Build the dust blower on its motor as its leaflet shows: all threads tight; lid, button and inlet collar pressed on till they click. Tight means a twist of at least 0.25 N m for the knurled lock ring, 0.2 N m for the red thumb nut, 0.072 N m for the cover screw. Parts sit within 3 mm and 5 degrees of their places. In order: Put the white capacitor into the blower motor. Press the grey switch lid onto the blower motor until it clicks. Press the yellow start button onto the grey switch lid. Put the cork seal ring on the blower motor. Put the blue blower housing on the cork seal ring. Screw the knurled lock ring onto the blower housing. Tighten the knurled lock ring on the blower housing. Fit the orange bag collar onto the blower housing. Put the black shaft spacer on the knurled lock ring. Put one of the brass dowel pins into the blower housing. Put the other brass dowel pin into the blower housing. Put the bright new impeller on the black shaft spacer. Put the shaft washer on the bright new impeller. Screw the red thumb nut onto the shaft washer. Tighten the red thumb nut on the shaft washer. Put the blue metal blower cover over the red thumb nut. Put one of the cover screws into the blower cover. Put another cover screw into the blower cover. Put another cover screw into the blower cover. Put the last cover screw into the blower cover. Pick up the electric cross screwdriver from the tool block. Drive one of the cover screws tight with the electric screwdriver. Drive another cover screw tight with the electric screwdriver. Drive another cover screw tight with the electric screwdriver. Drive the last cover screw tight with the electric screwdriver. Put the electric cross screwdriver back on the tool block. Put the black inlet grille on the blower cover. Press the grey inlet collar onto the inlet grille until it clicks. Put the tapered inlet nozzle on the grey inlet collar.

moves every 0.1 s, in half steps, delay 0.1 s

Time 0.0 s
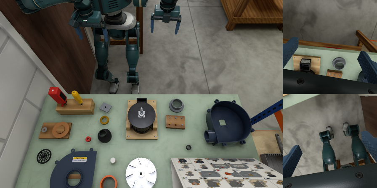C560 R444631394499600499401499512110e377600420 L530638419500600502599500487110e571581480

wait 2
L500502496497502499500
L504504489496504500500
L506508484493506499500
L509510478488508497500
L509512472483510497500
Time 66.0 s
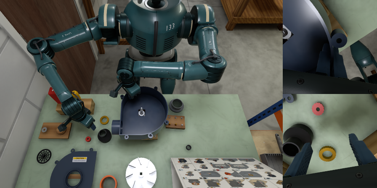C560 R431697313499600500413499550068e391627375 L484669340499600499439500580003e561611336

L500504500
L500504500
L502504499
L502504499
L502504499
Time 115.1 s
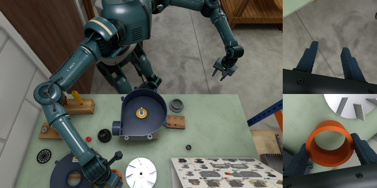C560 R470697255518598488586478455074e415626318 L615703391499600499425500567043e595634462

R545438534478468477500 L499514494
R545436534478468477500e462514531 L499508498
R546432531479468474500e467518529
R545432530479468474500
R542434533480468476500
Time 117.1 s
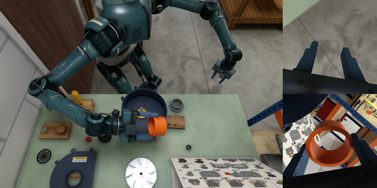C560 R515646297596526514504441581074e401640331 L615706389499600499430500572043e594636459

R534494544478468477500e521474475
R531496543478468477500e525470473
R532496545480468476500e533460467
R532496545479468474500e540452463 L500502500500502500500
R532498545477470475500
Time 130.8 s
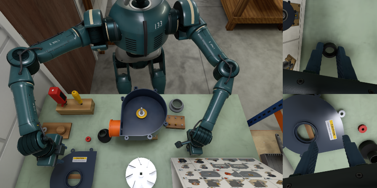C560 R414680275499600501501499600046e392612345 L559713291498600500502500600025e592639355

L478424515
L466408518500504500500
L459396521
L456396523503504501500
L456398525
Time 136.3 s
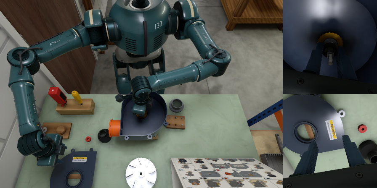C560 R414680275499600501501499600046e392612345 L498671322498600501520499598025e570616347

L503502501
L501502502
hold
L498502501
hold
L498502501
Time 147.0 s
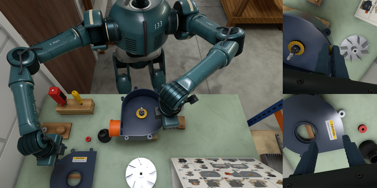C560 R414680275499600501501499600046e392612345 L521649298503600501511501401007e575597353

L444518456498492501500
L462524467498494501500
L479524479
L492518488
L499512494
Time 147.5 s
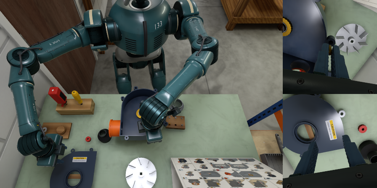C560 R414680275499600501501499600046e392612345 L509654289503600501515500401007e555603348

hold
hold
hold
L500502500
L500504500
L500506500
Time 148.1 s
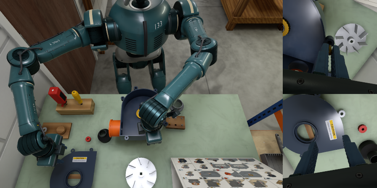C560 R414680275499600501501499600046e392612345 L509655289503600500515500401007e555604348

L500506500
L502508499
L502510499
L502510499
L500510500
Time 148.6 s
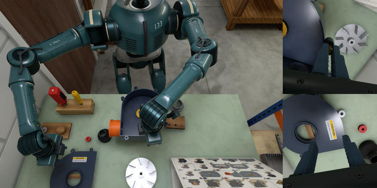C560 R414680275499600501501499600046e392612345 L510657288503600500515500401007e555605348

L500510500
L499512498
L499512498
L499510498
L499510498
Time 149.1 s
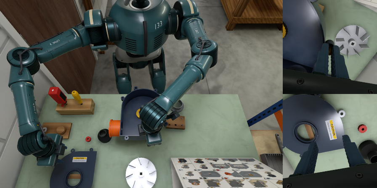C560 R414680275499600501501499600046e393612345 L510660289503600501515500401007e555606347

L500508496
hold
hold
L499502498500500500500
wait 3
L500500500
hold
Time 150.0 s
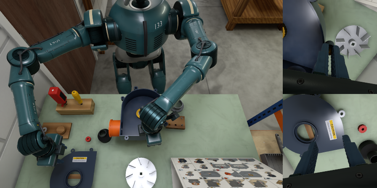C560 R414680275499600501501499600046e392612345 L510660289503600501515501401007e555607347

hold
hold
L500500500500500500514
L500500500500500500510
hold
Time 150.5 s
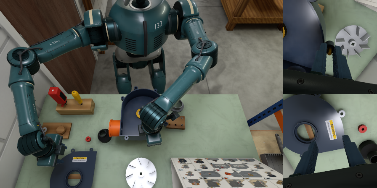C560 R414680275499600501501499600046e392612345 L510660289503600501515500401017e556607347

L499498498
L499494498
L499486498
L499476498
L504466503498500501500
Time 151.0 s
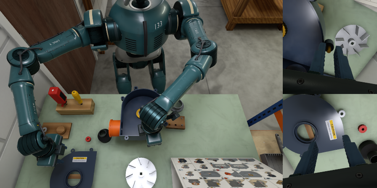C560 R414680275499600501501499600046e392612345 L510657288503600501515500401017e555605348

L510458511498500501507
L523462525500502504500
L537472540501506506500
L552486555500510509500
L562500566499510512500
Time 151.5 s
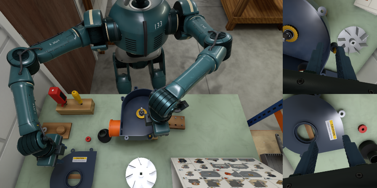C560 R414680275499600501501499600046e392612345 L516649295499600500512500401024e565600350

L566516570499510512500
L565532567501512511500
L554550559502510510500
L545568548502508508500
L531588534501506506500
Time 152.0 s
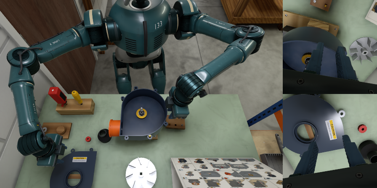C560 R414680275499600501501499600046e392612345 L533658312489599499502499400024e595601360

L521602521500504504500
L514608511
L511610506501502502500
L512606507
L515592508
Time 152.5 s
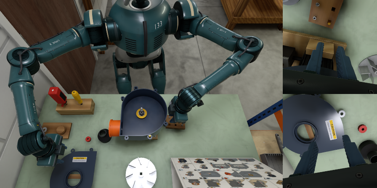C560 R414680275499600501501499600046e392612345 L538687317485599500499500400024e604615362

L513580509500502500500e502532499
L511570506
L505556502498500501500
L503542501
L500526500500500500500
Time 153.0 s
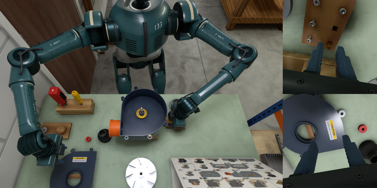C560 R414680275499600501501499600046e392613345 L540706318485599500498500400024e604625362

L500516500
L500508500
hold
hold
L498500501
L495500503
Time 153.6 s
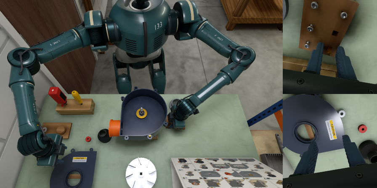C560 R414680275499600501501499600046e392613345 L540710318485599500498500400024e604627361

L490500502
hold
L497500499500500500476
hold
hold
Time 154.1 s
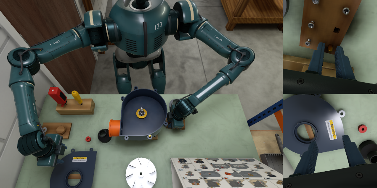C560 R414680275499600501501499600046e392613345 L539710319485599500498500400016e603628361

hold
hold
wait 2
L500496500
L500490500
L500482500
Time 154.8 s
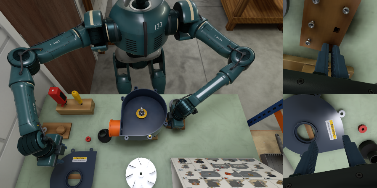C560 R414680275499600501501499600046e392613345 L539709319485599500498500400007e603627361

L498474501
L498462501
L498450501
L495436504500502500500
L494420505500504500500
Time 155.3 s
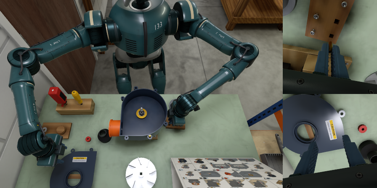C560 R414680275499600501501499600046e392613345 L538697319485599500498499400007e605621362

L493404503
L490394502500504500500e499446507
L486386504502506499500e494444505
L485382505503506501500e490442507
L486386507501506502500e488448508
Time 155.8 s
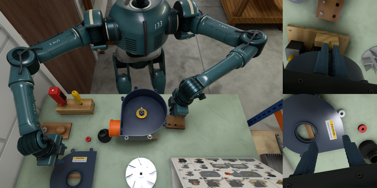C560 R414680275499600501501499600046e393612345 L536670320485599501494500400007e605610364

L482394509500508500500
L468410517500512500500
L449424528500520500500
L436444541500528500500
L426464550500534500500
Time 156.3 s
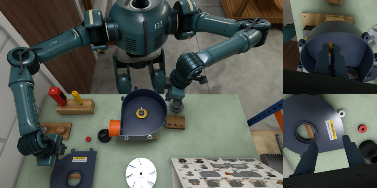C560 R414680275499600501501499600046e393612345 L526644325485599502480499402007e599597365

L418482556500538500500
L412498557500540500500
L412514553500540500500
L418528547501536502500
L435536540501528502500
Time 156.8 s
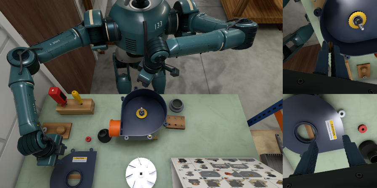C560 R414680275499600501501499600046e393612345 L503643340488599507446499416007e584593358

L451540532501522502500
L469538519500514500500
L482534509500506500500
L495522503
L500512500
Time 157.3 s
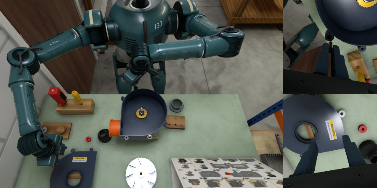C560 R414680275499600501501499600046e393612345 L492653346489599510434500424007e573597352

hold
hold
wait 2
L503500501
L505502502
L505506502
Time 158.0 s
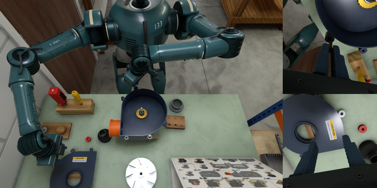C560 R414680275499600501501499600046e392612345 L493654346488599510435500424007e574598352

L504508500
L502508499
L502510499
L503510501
L501510502
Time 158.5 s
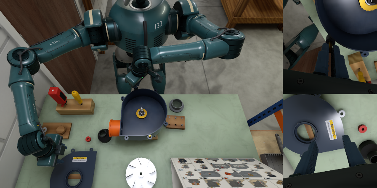C560 R414680275499600501501499600046e392612345 L494656346488599510435500424007e575599352

L500508500
L502510499
L502512499
L504512498
L504508498
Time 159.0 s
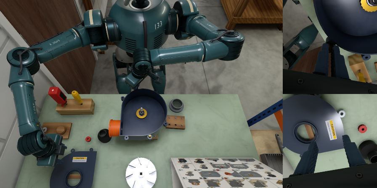C560 R414680275499600501501499600046e392612345 L493659346488599510435499424007e575600352

L504504498
hold
hold
L500500500500500500500
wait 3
R496508497500496500500 L502500499500500500515
R494518492500492500500 L500500500500500500510
R489536481500486500500
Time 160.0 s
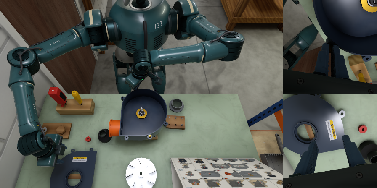C560 R414681274499600501500499600046e393612345 L493659346488599510435499424007e575601351

R486552471500480500500
R485562472500478500500
R486562476500478500500
R489552481498484501500 L502496499
R493538486498490501500 L502492499499500498500
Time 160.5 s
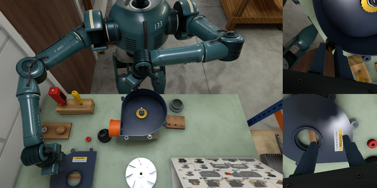C560 R410696267499600501480499598046e399622338 L494659346488599510435499424017e575600352

R498522492 L500480500
R499510498500498500500 L500470500
L509462496
R500502500 L523460487499500498507
L544466477498500496500
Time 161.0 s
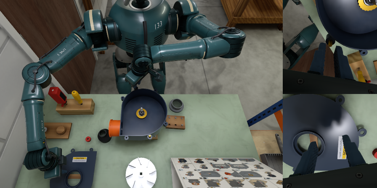C560 R410701266499600501477499597046e401624337 L494653346488599509435499424017e575598353

R500500500 L562478468496500495500
L583494461496500495500
L594508456495500494500
L599518451494500492500
L598524449494500492500
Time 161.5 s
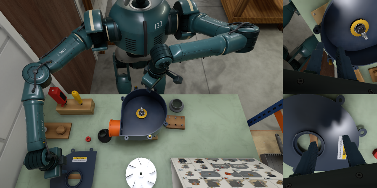C560 R410701266499600501477499597046e401624337 L513649336492600505435499424024e589597358

L597534452495500494500
L594544456495500494500
L581562460497500493500
L566576462497500493500
L552580469496500495500
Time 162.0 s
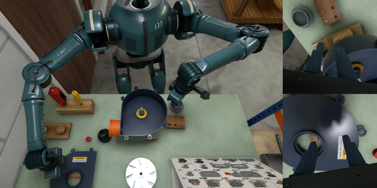C560 R410701266499600501477499597046e401624337 L539660323499600501435500424024e603605364

L543576478496500497500
L529560486
L516540492499500498500
L508522498
L504512503
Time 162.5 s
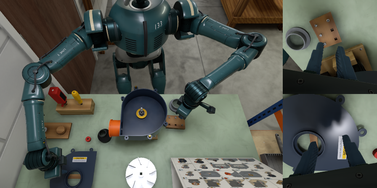C560 R410701266499600501477499597046e401624337 L549678318501600499434500424024e607614365

hold
hold
hold
B499500505
B495501518
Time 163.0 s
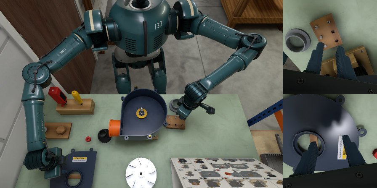C560 R410701266499600501477499597046e401624337 L550679318502600499435500424024e608615365

B491502536
B487502550
B485503557
B485503557
B488502548
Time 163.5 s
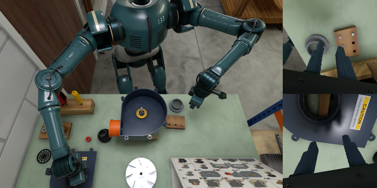C560 R437701260499600501461499592046e414624330 L566679335502600499448500415024e615615388

B492501533
B496501515
B498501512
B497501524
B495502541
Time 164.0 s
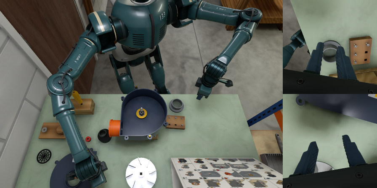C560 R454701258499600501452499588046e426624325 L575679346502600500457500410024e618615406

B493503553
B492504558
B493503555
B495502544
B497501527
